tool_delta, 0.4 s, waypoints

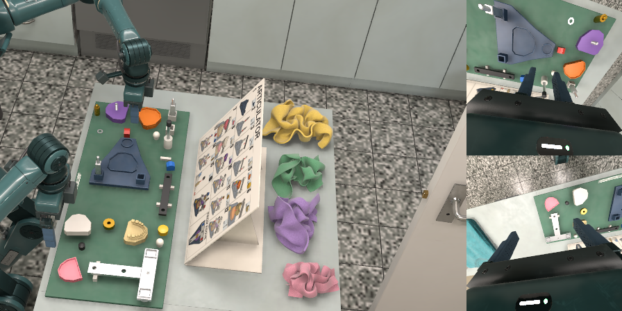R -243 1279 922, 0 100 0, 6 0 100, 110. L -116 1395 1360, 0 100 -1, 5 1 100, 34. Base. Camera 1543, 8 75 66, 99 -10 0

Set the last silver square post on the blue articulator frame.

R500500500 L416625512499500500500 B500500500
